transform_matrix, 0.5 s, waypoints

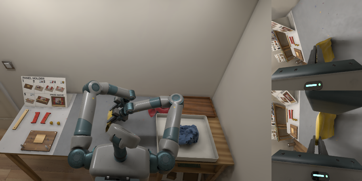R 483 155 144, 1 67 -74, 0 -74 -67, 12. L 612 155 145, 0 66 -75, 0 -75 -66, 3. Base. Camera -355 -85 1349, 71 2 -70, 5 -100 2
right matrix: 1.000 0.003 0.005 0.483 -0.002 -0.742 0.671 0.155 0.006 -0.671 -0.742 0.144; gripper: 0.012
left matrix: 1.000 0.002 0.000 0.612 0.002 -0.753 0.658 0.155 0.001 -0.658 -0.753 0.145; gripper: 0.003
base: 0.000 0.000 0.000

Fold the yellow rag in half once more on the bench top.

right matrix: 1.000 0.007 -0.002 0.483 0.005 -0.569 0.823 0.150 0.005 -0.823 -0.569 0.142; gripper: 0.007
left matrix: 1.000 0.004 0.001 0.613 0.002 -0.663 0.748 0.153 0.004 -0.748 -0.663 0.144; gripper: 0.000
